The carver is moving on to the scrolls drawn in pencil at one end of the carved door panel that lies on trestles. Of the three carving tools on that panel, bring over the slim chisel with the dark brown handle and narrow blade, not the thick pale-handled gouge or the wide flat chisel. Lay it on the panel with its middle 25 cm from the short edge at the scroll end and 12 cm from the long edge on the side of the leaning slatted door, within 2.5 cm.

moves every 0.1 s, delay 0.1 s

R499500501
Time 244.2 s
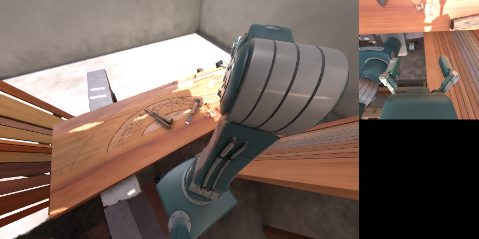C556 R554602360500600500587500550070 E470555

R494503501500499500500
R486507501500498500500
R475512501500497500500
R464517500500496500500
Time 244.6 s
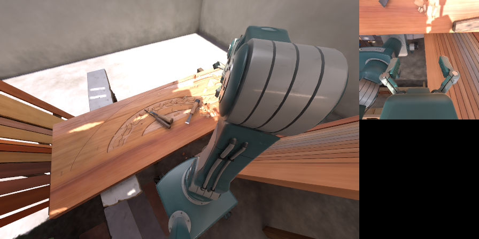C556 R550604361500600500585500552070 E470555

R457521499500495500500
R453523498500494500500
R453523498500494500500
R453524499500494501463
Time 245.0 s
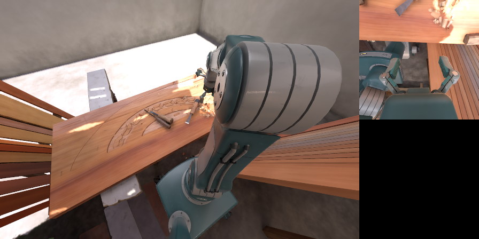C556 R531614360501600500581499559070 E470555

R455525499500494501500
R455526499500493500500
R455526499500493500500
R455527498500494501500
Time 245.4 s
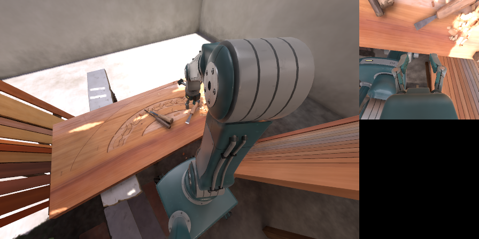C556 R511625359501600500575499566034 E470555

R454527498500494501500
R454528497500494501500
R456527496500494501500
R460524496500495501500
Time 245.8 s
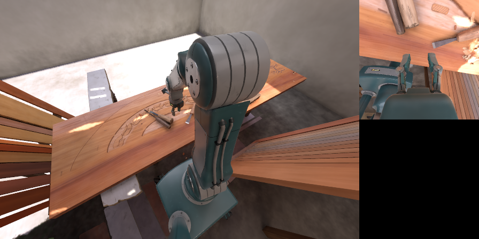C556 R489639357501600500568499574033 E470555

R467518498500496501500
R477512499500497501500
R488507500
R495503502
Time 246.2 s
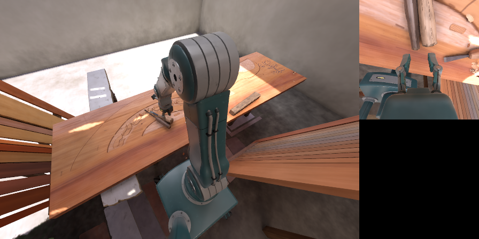C556 R479644356500600500564500577033 E470555

hold
R500500501
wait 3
R500500502
hold
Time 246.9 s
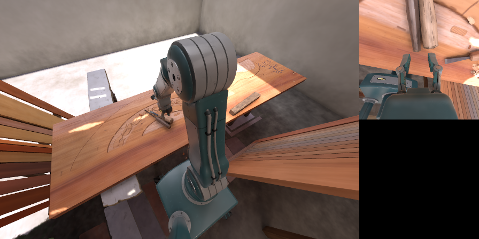C556 R478645356500600500564500577033 E470555

R500500502
hold
hold
R501507496500499499500
R501516491
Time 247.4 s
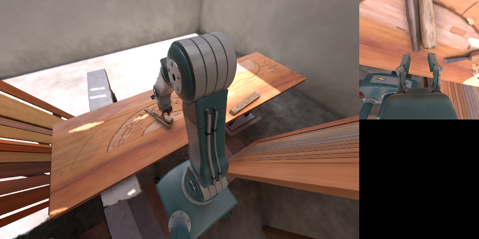C556 R478645357500600500564500577033 E470555

R501522488500499500500
R501523488500498500500
R501522491
R501520496
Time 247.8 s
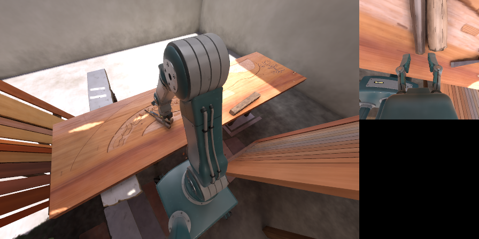C556 R479653352501600500563499578033 E470555

R501518499
R500517500
R500516501
R500513501
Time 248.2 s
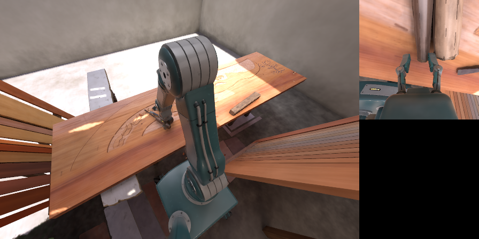C556 R479662350501600500562499578033 E470555

R500511500
hold
hold
hold
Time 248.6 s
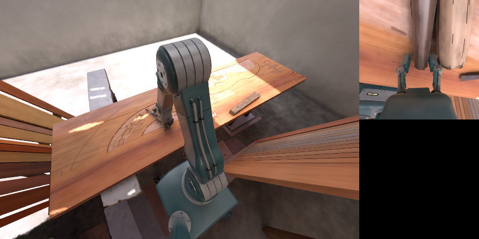C556 R479665350501600500562499578033 E470555

R500499501499500500467
hold
R500500501
hold
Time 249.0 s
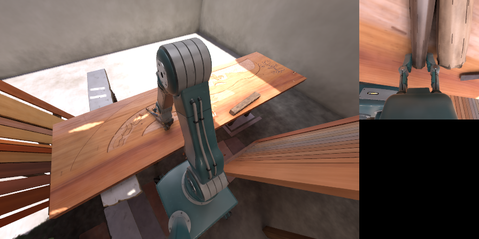C556 R479665350501600500562500578024 E470555

hold
hold
R500492501
R500481501
R500467501
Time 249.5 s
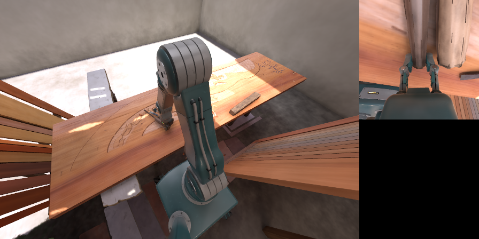C556 R479664350501600499562500578023 E470555

R500458500
R502457497500497500500
R505464494500494500500
R506474492500489500500
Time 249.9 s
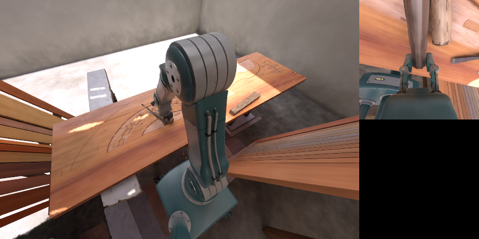C556 R479647349501600500561500579023 E470555

R506482492500485500500
R507486491500483500500
R508487490499482500500
R507487490499483500500
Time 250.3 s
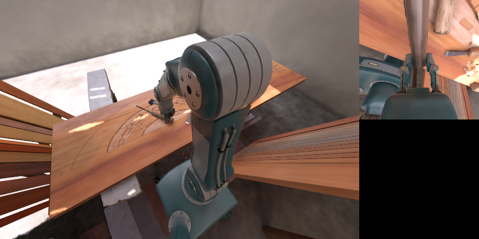C556 R482638345501600500543499590023 E470555

R507487488500483500500
R508488487500482501500
R509488488500482501500
R509487488500483500500
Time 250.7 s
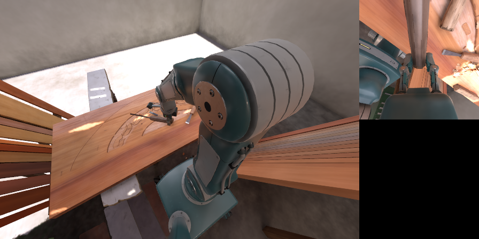C556 R486632338500600500514500599023 E470555

R508487488500483500500
R508487488499483500500
R508487488499483500500
R508487488500482500500
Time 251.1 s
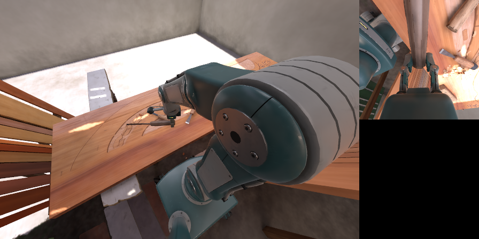C556 R489627333500600500490500600023 E470555

R508487488500482500500
R508488489499483500500
R508488489499483500500
R508489489500484500500
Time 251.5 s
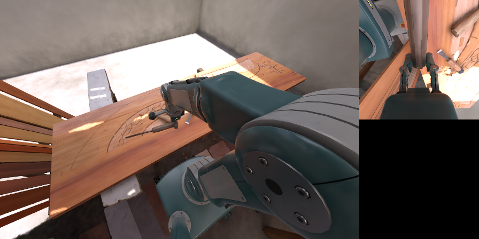C556 R493621328500600500464500593023 E470555

R507490491500486500500
R505493494499489500500
R503496496499493500500
hold
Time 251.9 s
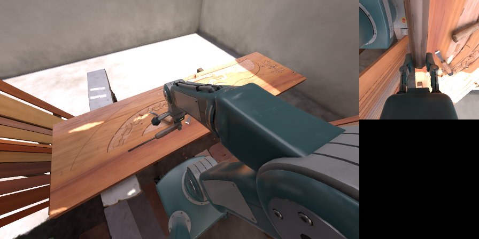C556 R496617323500600500444500583023 E470555

hold
R500499501
hold
E499500
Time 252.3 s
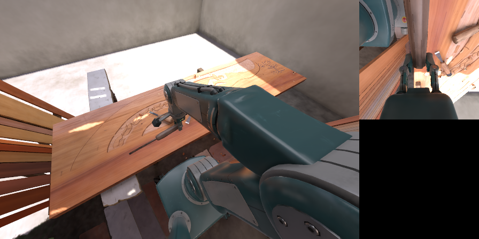C556 R496616322501600500442500582023 E470555

E487501
E466503
E437505
E408507
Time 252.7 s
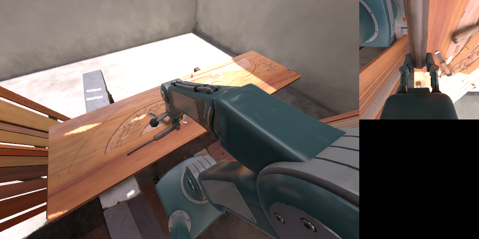C556 R492616322501600500438500579023 E467555

E382509
E361510
E345511
E336512
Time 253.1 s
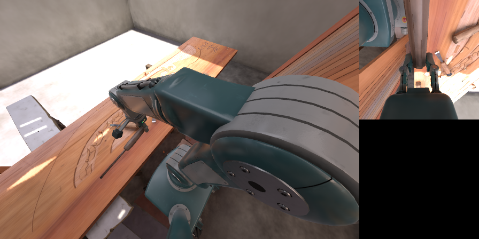C558 R452616310500600500409500542023 E440557

E334513
E339512
E352511
E370510
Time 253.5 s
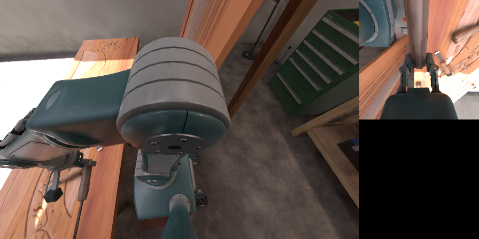C561 R412615262500600501404500472023 E399561

E394508
E423506
E454503
hold
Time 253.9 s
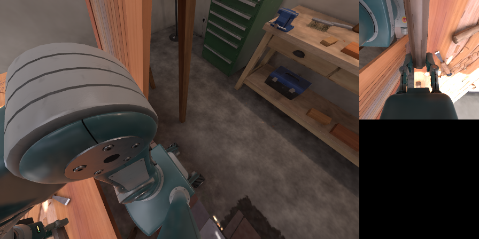C563 R409614217500600501429500429023 E370563

hold
hold
hold
hold
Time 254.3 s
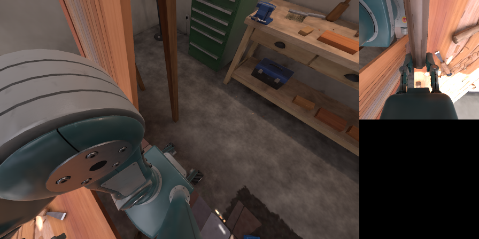C564 R411614211500600501435500424023 E365563

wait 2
B496506500
B489516500
B481528500
B475539501
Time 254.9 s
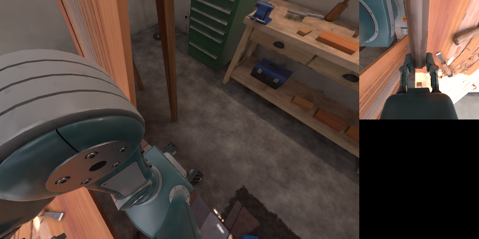C564 R411614210500600500435500424023 E365563

B471546501
B468550500
B467549500
B469545501
